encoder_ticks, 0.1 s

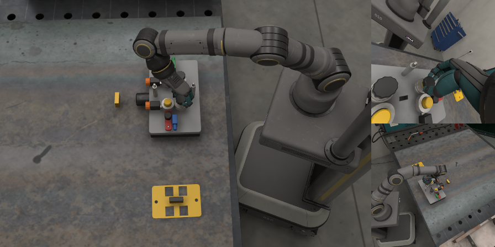R joints -34 45 -25 63 37 107 -147, 434 202 105, 0 0 -100, -94 35 0, 24, tips 13 22 104, 20 57 105, 5 58 105. Torso joints 505. Base. Camera 216 764 1215, 14 -40 -91, -93 -36 1
1659,2557,1768,2767,2470,3266,372,24,13,22,104,20,57,105,5,58,105,505,0,0,2048

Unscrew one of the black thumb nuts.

1649,2539,1743,2806,2510,3234,419,23,13,21,104,20,58,105,5,59,105,505,0,0,2048
